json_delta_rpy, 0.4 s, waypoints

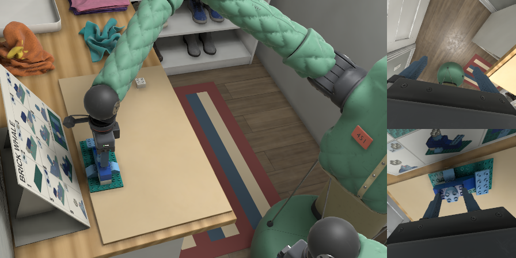R 784 -473 95, 0 0 -100, -38 -92 0, 50. L 719 151 241, 0 0 -100, 0 -100 0, 110. Camera 1238 228 1134, -52 -44 -73, -75 64 14

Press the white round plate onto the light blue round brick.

{"right": {"position": {"x": -24.1, "y": -25.3, "z": 27.2}, "rotation": {"roll": -0.1, "pitch": -0.2, "yaw": -5.7}}, "left": {"position": {"x": 0.2, "y": -0.3, "z": -0.3}, "rotation": {"roll": -0.1, "pitch": 0.0, "yaw": 0.0}}}
